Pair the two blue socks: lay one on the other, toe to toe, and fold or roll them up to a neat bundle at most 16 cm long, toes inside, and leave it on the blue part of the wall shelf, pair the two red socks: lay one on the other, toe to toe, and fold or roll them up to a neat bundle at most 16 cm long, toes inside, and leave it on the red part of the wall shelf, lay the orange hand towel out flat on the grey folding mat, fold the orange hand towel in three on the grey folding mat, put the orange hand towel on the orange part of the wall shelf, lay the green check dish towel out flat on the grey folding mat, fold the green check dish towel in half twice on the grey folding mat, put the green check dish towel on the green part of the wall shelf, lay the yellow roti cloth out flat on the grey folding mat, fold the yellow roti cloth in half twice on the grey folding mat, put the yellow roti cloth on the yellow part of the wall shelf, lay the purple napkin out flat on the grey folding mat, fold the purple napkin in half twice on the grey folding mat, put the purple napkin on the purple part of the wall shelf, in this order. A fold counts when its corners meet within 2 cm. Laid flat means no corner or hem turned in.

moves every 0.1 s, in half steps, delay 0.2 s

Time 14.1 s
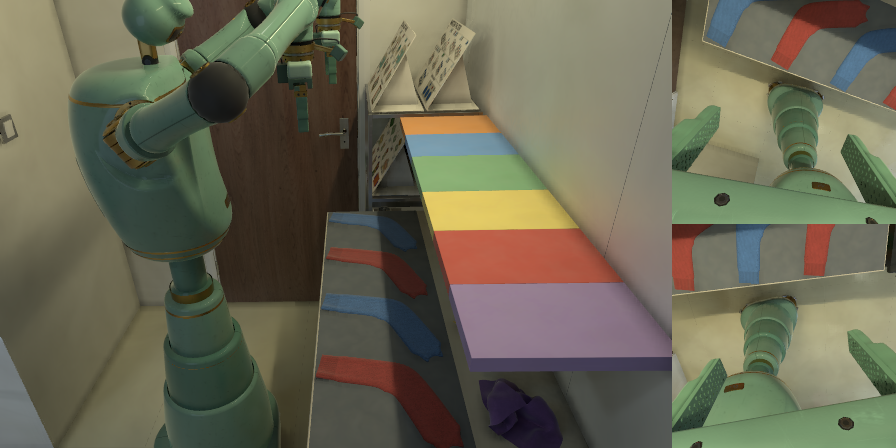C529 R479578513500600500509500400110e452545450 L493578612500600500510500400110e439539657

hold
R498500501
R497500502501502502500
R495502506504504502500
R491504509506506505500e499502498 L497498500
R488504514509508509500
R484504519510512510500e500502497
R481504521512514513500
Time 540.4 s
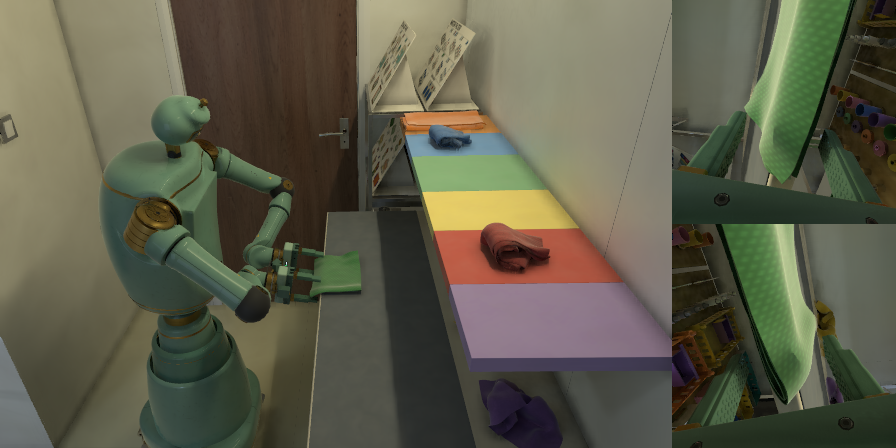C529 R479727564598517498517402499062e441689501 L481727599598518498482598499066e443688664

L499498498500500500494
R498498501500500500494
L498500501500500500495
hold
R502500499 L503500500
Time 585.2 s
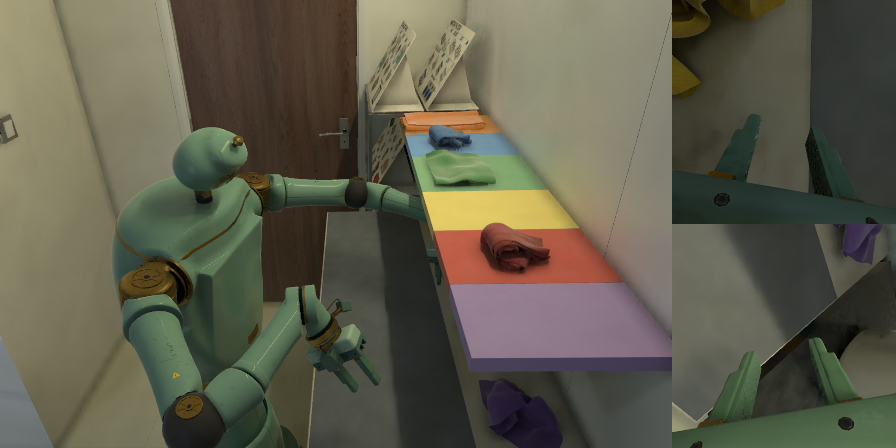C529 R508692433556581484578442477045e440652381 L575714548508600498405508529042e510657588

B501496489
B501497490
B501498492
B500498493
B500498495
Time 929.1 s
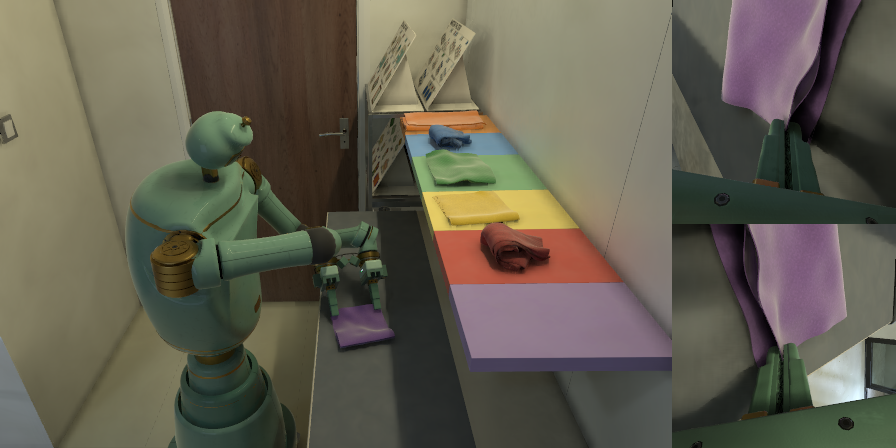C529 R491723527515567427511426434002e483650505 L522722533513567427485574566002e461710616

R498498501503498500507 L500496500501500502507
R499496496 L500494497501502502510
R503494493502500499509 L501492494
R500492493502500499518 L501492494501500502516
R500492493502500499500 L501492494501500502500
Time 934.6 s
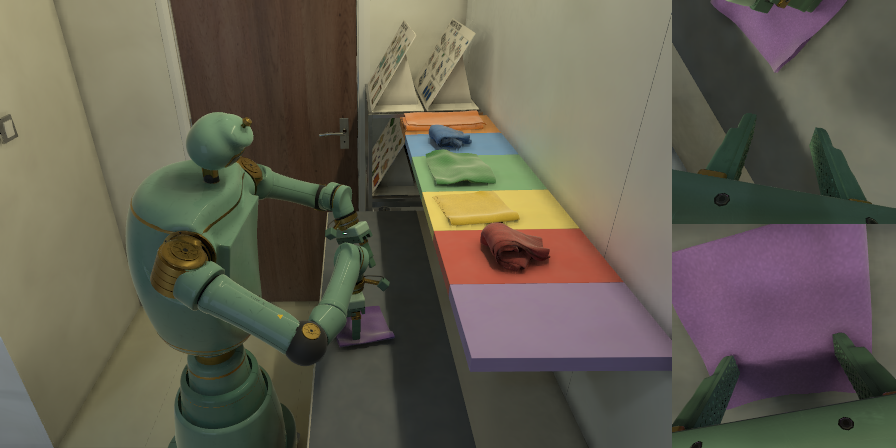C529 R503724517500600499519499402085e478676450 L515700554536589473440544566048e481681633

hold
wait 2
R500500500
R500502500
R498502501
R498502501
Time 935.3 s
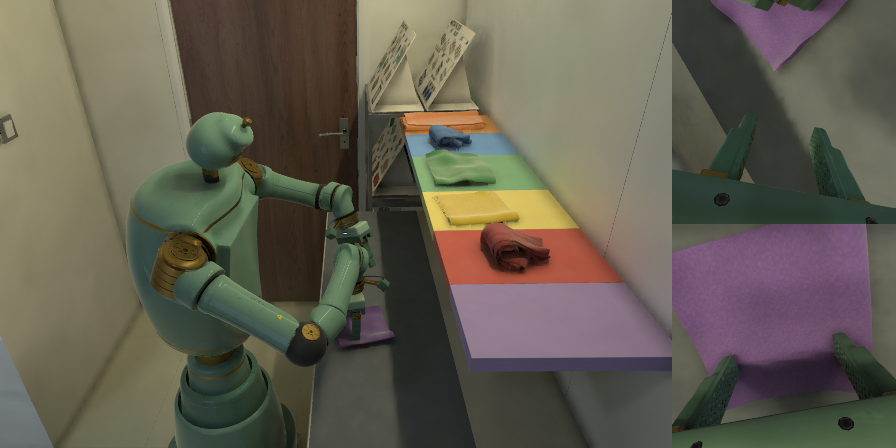C529 R503725517500600499519499402085e478676450 L516700554535590473440544567048e481681633

R498502501
R500502500
R500502500
R494502499500502500500
R485504496500504500500
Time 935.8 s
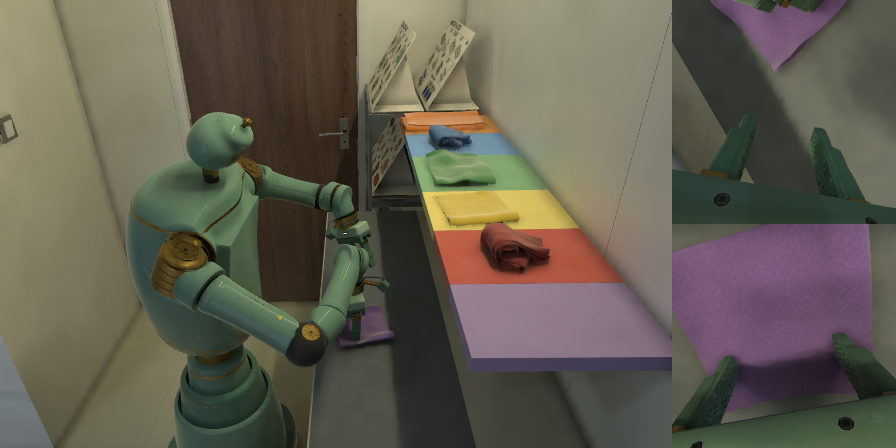C529 R503725517500600499519499402085e478677450 L516700554535590473440544567048e481681633

R481504494500506500500
R480502492500506500500
R480502492500506500500
R478504494498506501500
R478502494498506501500
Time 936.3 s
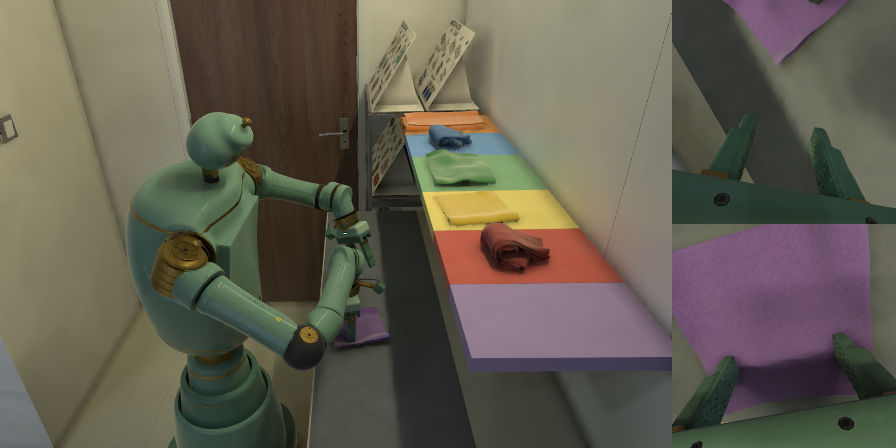C529 R499726516500600500515500401085e476677447 L516700554535590473440544567048e481681633

R480502492498506501500
R480502492498506501500
R478502494500506500500
R478502494500506500500
R480502492498506501500
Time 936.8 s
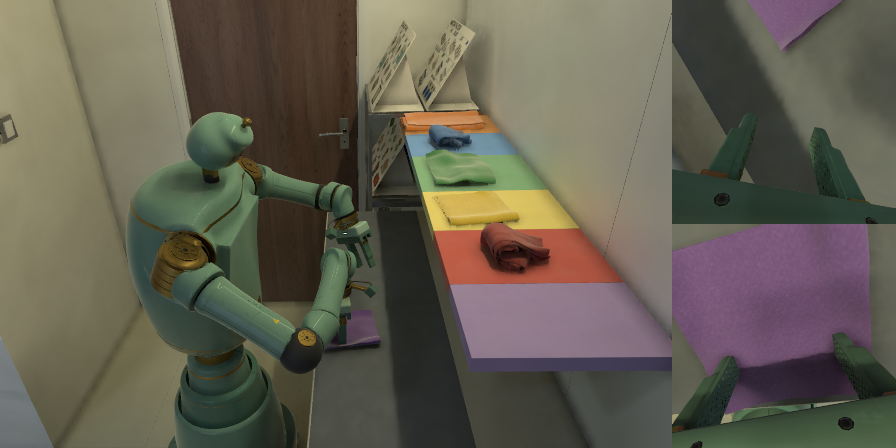C529 R494726514500600500508500400085e475676444 L516700554535590473440544567048e481681633

R480502492498506501500
R480502492498506501500
R478502494498506501500
R478502494499506498500
R480502492499504498500
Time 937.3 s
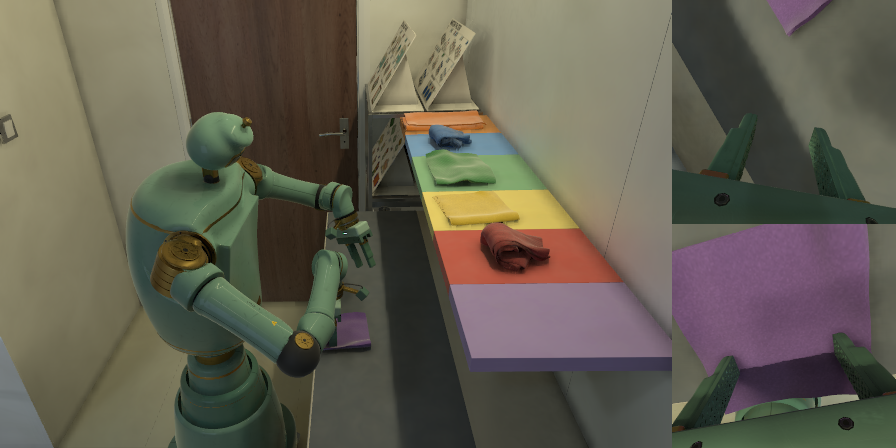C529 R489726512499600500503500400085e474676441 L516700554535590473440544567048e481681633

R480502492498504501500
R484502494498504501500
hold
hold
R499502498
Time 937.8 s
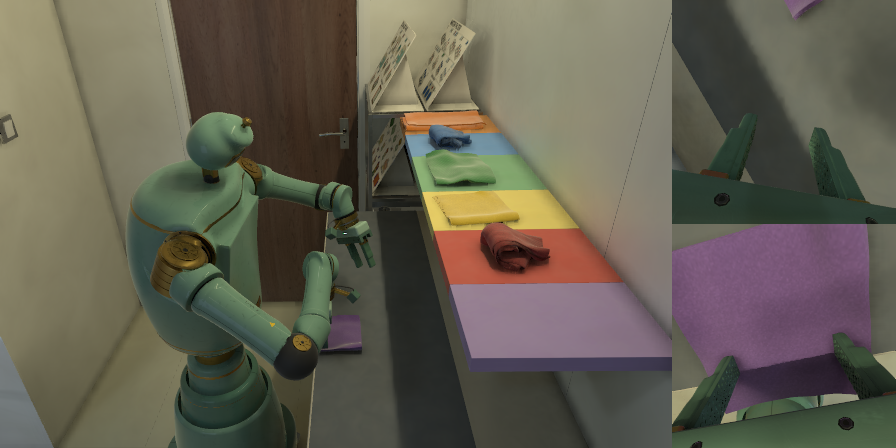C529 R484726511500600500498500400085e474675440 L516700554535590473440544567048e481681633

hold
R499494498
R500480497498502501500
R502470496500500500500
R502464499499494498500
R504464499498488494494
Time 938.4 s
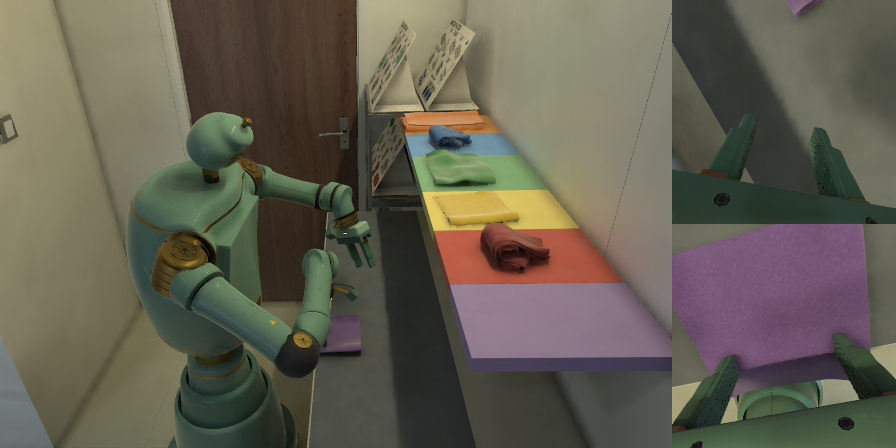C529 R484722511500600500498500400085e475672439 L516700554535590473440544567048e481681633

R508466501496480488500
R512470499497474485494e505488504
R514474499498474487500
R517478500498476487497
R518484502499480488500
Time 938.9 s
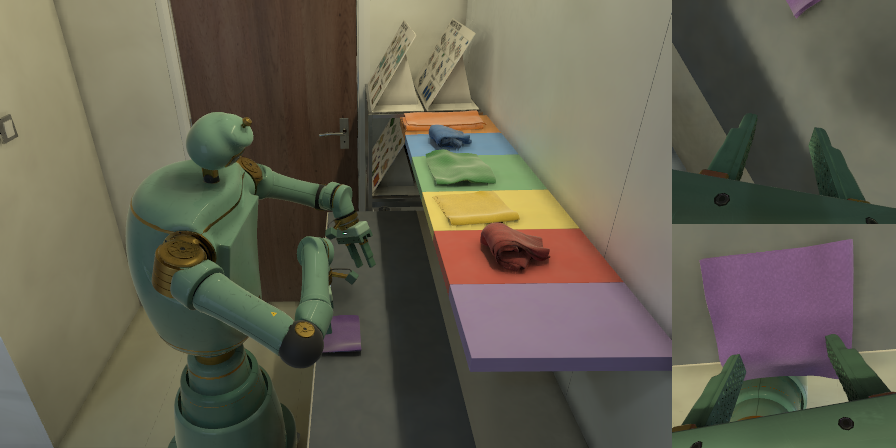C529 R487713510512599499519496402070e477667439 L516700554535590473440544567048e481681633

R514490499499486491500
hold
R500498500499498498500
hold
hold
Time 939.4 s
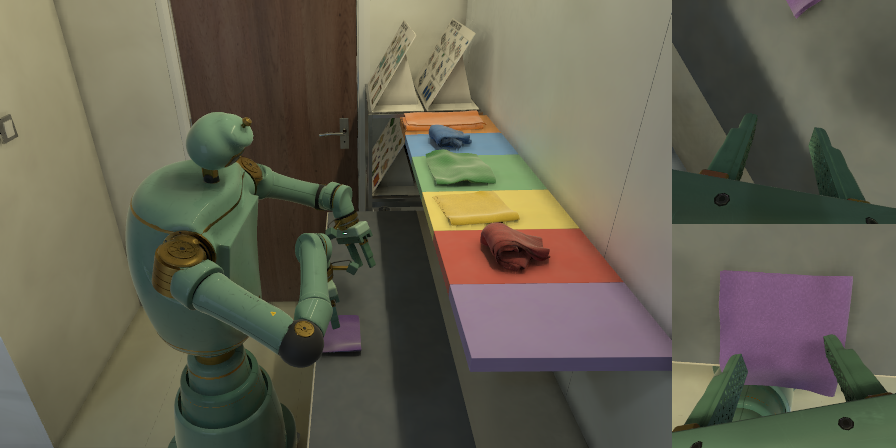C529 R490711510517599499528494404070e477666439 L516700554535590473440544567048e481681633

B498498501
B491494503
B481487506
B473481510
B466476513
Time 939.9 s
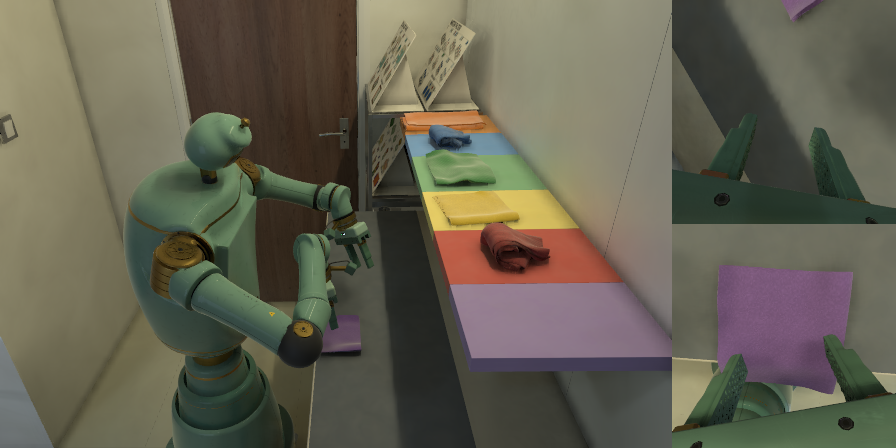C529 R486711509517599499529494405070e474666438 L511700553535590473439544566048e476681631

L497500500 B462472514
Le496510498 B460470514
B459470514
B462473514
B467477512
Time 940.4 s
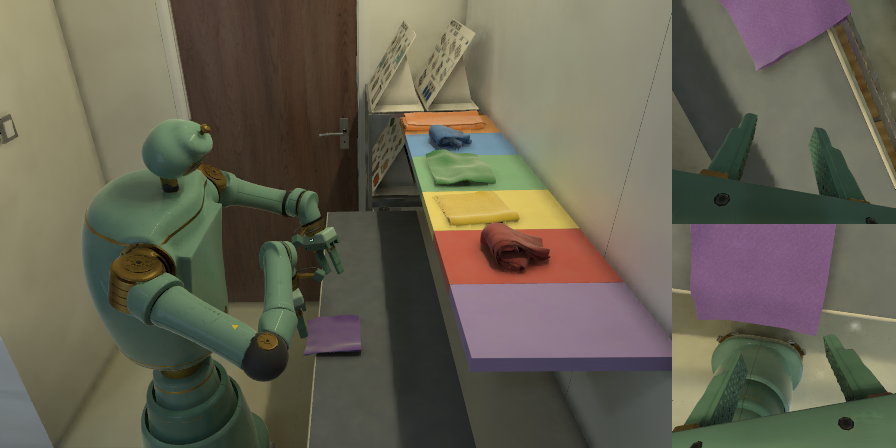C529 R465711500517599500534494406070e456666428 L487700545537590475436544563048e448682622

B475482509
B484488506
B493495502
hold
hold
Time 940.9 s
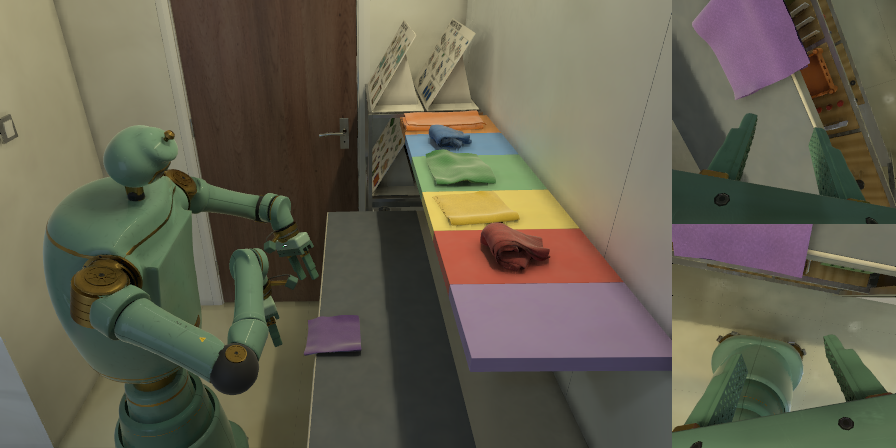C529 R453711495517598500537494407070e447666423 L474700541538589476434544561048e433682616

hold
hold
R508500494498492497500 L499500498498498497500
R517500490494482492500 L500500500498496494500
R519500489493478490500 L499500498497494492500
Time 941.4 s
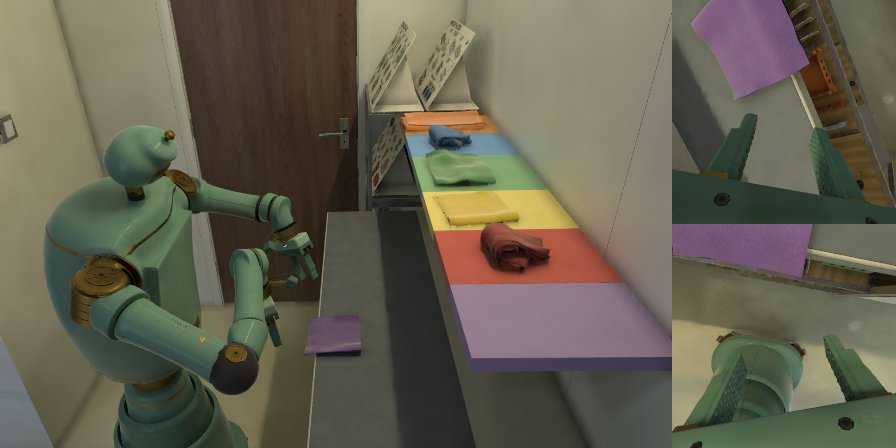C529 R455711494519598500541492409070e447666423 L475700541539589476434546560048e433683616

R520500490491478491500 L499500496496494491500
R520500490491476491500 L499502496496494491500
R520500490492474489495 L498502497494494492500
R519500492492474489500 L498504497496494491500
R517500493492474489500e491518494 L499506496496494491500
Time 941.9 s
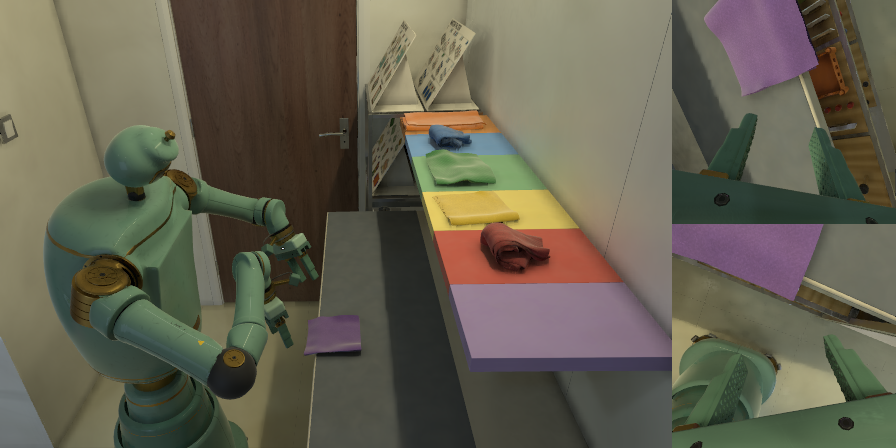C529 R460711491528596498559481422065e446668421 L475700540548584475435553554048e430686616

R517500493491472487500 L498508494496494491500
R515502494489470488500 L497506492495494489500
R515502497489470488500 L497506492495492489500
R512504499491470487496 L495508494495492489500
R510504497491470487500 L495510494495494489500
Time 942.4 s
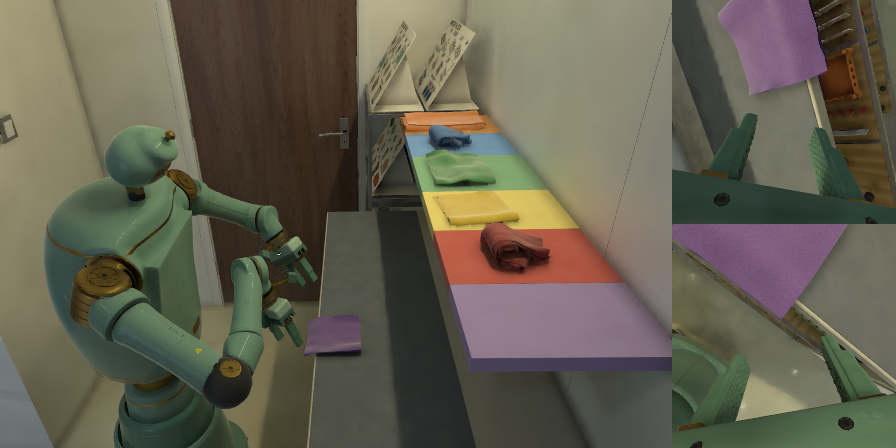C529 R465712490538592498574468441065e443672420 L474702538556579474437561548048e426691615

R509504496491470487500 L495510494495494489500
R506504498491468487500e483524490 L495510494496492488500
R503504500490470485500 L494512492495492486505
R506506501488478479500 L495512489492490486500
R505508504487484472494 L496512491491488484497
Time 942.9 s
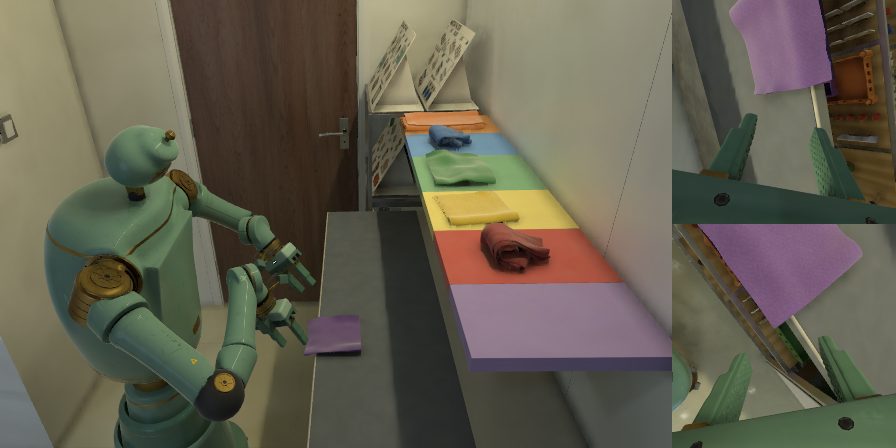C529 R467713489549587503583454469061e439678417 L473705536566570475441570540053e421698614

R500512507488486469500 L493514490492488481500
R498512511487488468500 L492516489490488480500
R497514512488488469500 L492516489492488481500
R497516512488488469496 L491518487492488481500
R495518511488488469500 L491522484492488481500
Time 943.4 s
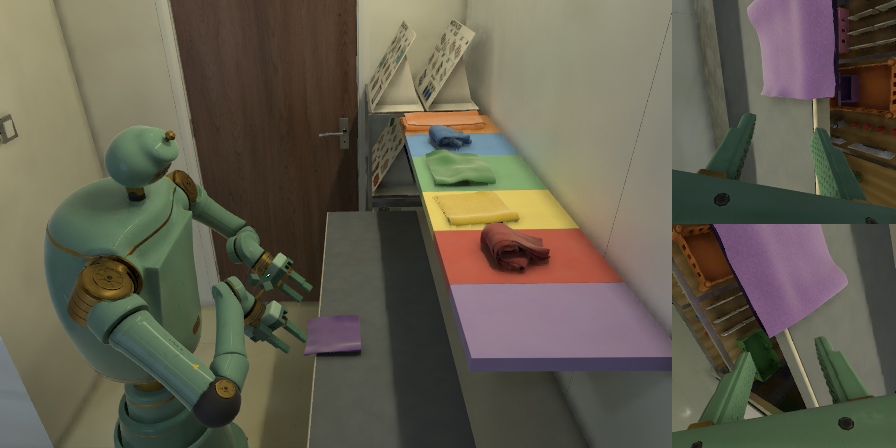C529 R468717492574568501567427489051e437684420 L472710533581555479451583526050e413704612

R497516512489490471500 L492524486492488481500
R498514511490492473500 L492522489492488481500
R500514510492494471500 L492522489492488481500
R500512507496496471500 L493524487492488481500
R500512503500500473503 L496524488492488481500
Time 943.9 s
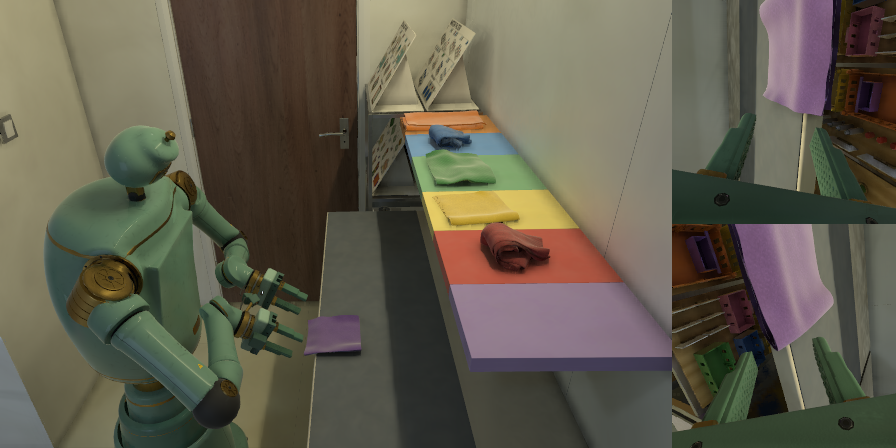C529 R468721495588547502547412501051e435689424 L470716530590540484463592515050e405710607

R500512503501500474500 L498524487492488481500
R499512506501500474496e494514516 L496524488492488481500
R499512506501502474500 L495524489490488483500
R498510504501502477500 L495522489491490484500
R498506501501500487500 L495512494
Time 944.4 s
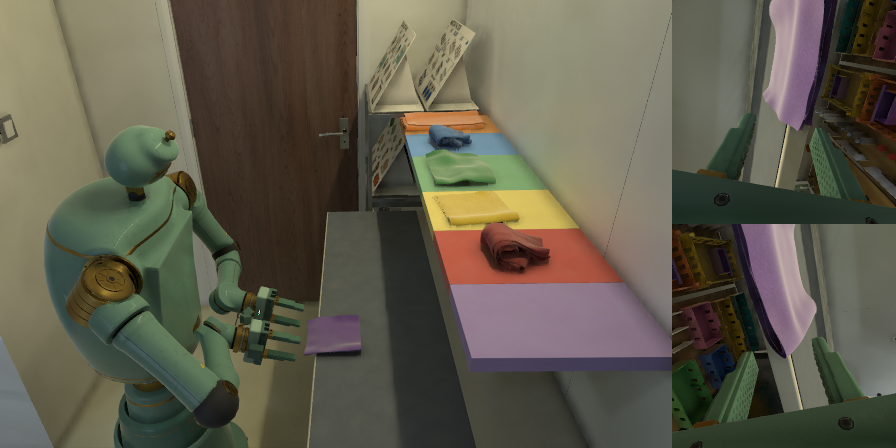C529 R468725496598521501521402500050e433694428 L468724526598520494480598502050e400715601

L499502498499498498500
hold
R498498501
hold
hold
